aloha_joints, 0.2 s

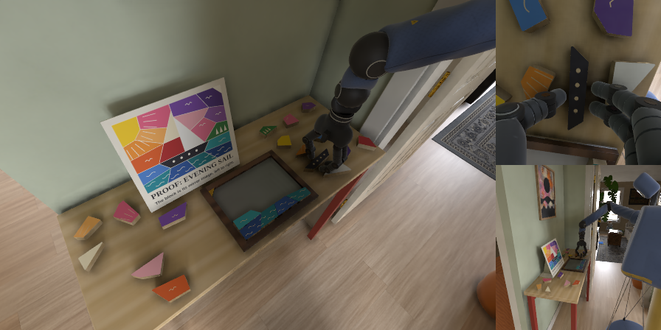R joints 110 32 -126 111 -61 6 -45, 711 -174 26, 0 0 -100, -87 -50 0, 33, tips 0 -29 177, 15 27 178, -15 27 178. Torso joints 681. Base. Camera 308 216 629, 57 -21 -80, -26 -96 7
[1.913, 0.567, -2.204, 1.936, -1.058, 0.112, -0.782, 0.22, 0.000, -0.029, 0.177, 0.015, 0.027, 0.178, -0.015, 0.027, 0.178, 0.681, 0.000, 0.000, 0.000]

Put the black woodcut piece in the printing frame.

[1.914, 0.567, -2.204, 1.936, -1.058, 0.112, -0.782, 0.16, 0.000, -0.023, 0.177, 0.015, 0.023, 0.178, -0.015, 0.023, 0.178, 0.681, 0.000, 0.000, 0.000]
